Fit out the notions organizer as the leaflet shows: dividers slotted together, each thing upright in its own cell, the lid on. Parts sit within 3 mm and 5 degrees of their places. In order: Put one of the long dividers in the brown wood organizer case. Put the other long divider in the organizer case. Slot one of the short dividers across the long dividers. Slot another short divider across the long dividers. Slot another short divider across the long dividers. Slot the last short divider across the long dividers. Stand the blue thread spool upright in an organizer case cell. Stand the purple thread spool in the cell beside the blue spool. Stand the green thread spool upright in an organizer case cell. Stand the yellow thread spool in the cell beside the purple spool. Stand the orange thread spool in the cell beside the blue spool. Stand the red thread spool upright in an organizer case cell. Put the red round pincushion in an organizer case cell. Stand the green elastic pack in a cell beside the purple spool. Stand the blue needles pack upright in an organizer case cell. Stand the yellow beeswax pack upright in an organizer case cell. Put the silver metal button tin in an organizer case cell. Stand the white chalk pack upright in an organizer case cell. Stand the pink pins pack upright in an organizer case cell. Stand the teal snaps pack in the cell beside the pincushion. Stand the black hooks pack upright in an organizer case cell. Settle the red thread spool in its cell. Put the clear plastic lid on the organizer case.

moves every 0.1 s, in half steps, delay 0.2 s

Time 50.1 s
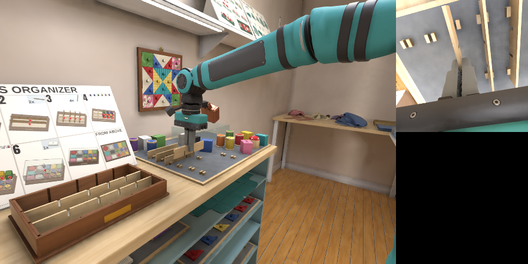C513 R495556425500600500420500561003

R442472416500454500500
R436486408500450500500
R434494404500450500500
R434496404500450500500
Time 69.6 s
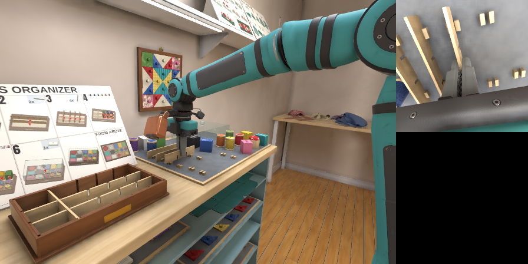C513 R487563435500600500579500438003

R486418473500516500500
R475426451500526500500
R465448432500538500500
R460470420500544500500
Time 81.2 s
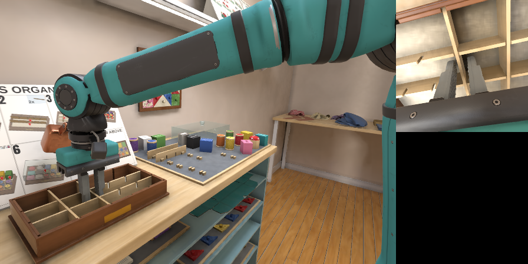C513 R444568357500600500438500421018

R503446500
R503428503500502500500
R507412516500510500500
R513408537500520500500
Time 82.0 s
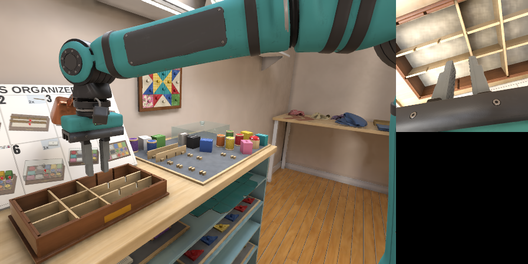C513 R447551364500600500428500431025

R540494596500552500500
R542498594500552500500
R540498596501552498500
R540498596501552498500
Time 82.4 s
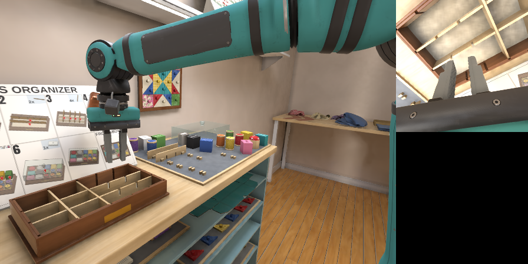C513 R453550378499600499412499452020

R539498597501552498500
R538498596503552500500
R539498597503552500500
R540498596503550500500
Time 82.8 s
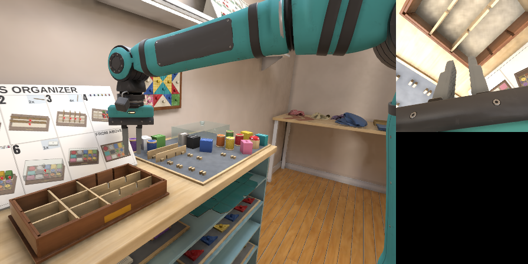C513 R458550392500600500403500478020

R540498596500550500500
R540498596500550500500
R540496596500552500500
R540496596501552498500
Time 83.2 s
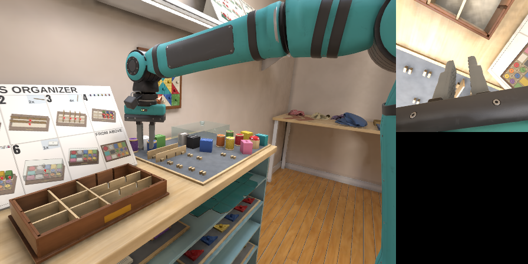C513 R465551409500600500400500507020

R542496594501552498500
R540498593501550498500
R537498587500548500500
R535498583502544501500
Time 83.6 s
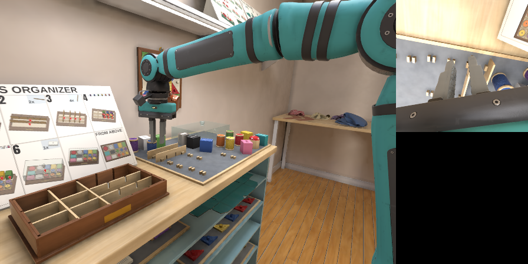C513 R470550421500600500405500531020

R533500576503542500500
R531506570501538498500
R526522560501534498500
R519540547500526500500
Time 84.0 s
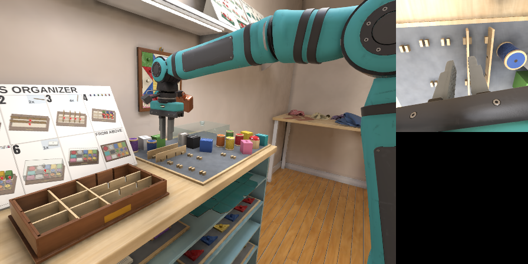C513 R476551435500600500415500553020

R514552530500518500500
R507558516
R503556505
R502550501
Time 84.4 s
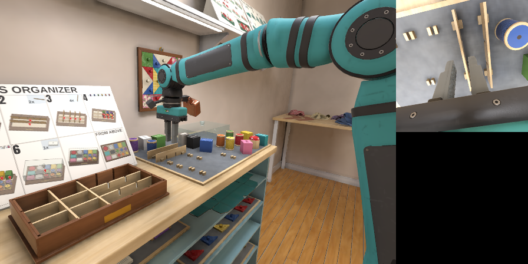C513 R478559440500600500421500561020

R503542500
R501534498
R501528498
R501522498
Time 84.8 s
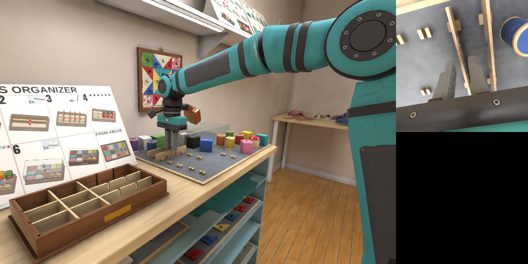C513 R478565440500600500421500562020

hold
hold
hold
hold
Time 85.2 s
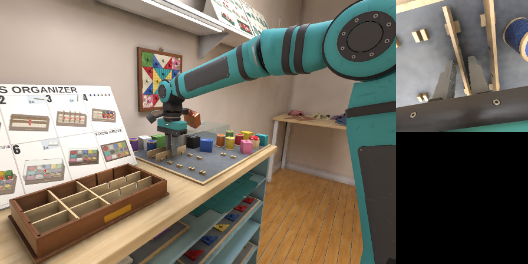C513 R478568440500600500421500562020

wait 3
R501496496
hold
hold
R500496497500500500480
hold
hold
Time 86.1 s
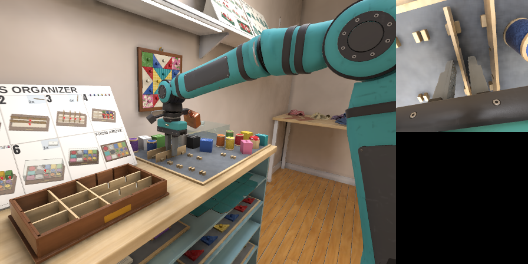C513 R478568440500600500421500562014

R501498498
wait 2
R501488498
R501478498
R501462498
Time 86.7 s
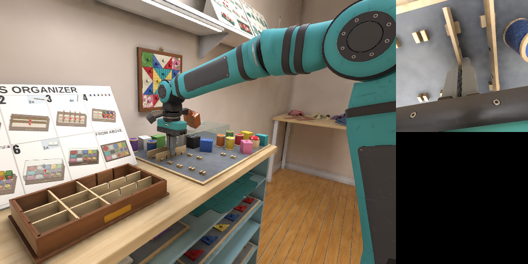C513 R478568440500600500421500562003

R501448498
R501430496
R499420492502496501500
R493418474502486501500
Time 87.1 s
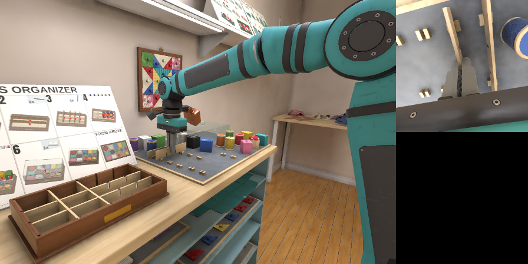C513 R478562440500600500421500562003

R487428453502474501500
R480450434500462500500
R474470421500454500500
R474486416500450500500
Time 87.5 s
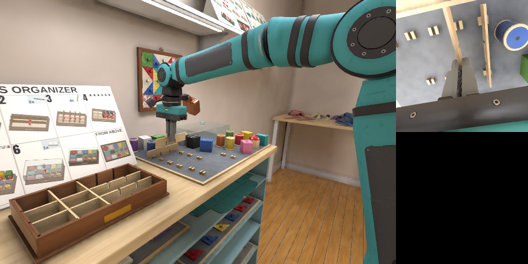C513 R476552436500600501417499555003

R472494415500450500500
R472496415500450500500
R472496412500450500500
R473496413500450500500
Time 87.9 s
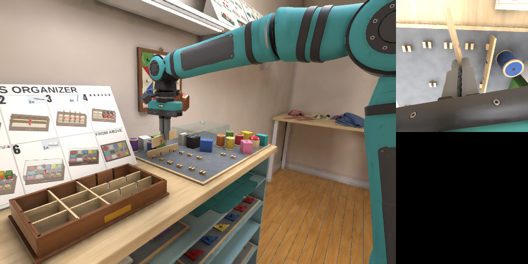C513 R472550423500600501405500530003

R473496413500450500500
R472498415499450502500
R474498416499450502500
R473498413500450503500
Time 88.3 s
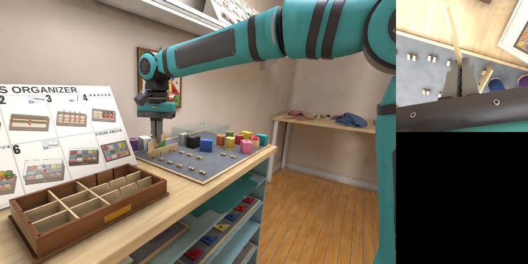C513 R468549412500600501400500507003

R475496414502450501500
R474496416502450501500
R474498419500452500500
R476498423500454500500
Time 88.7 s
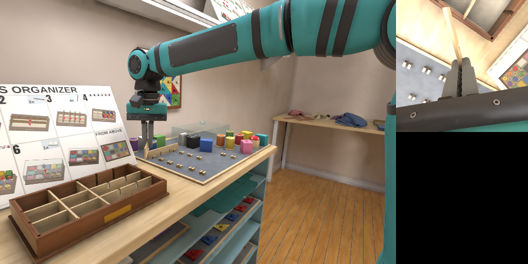C513 R463549398499600501403500478003

R476498426500456500500
R479498428500458500500
R481498432499460502500
R481498435499462502500
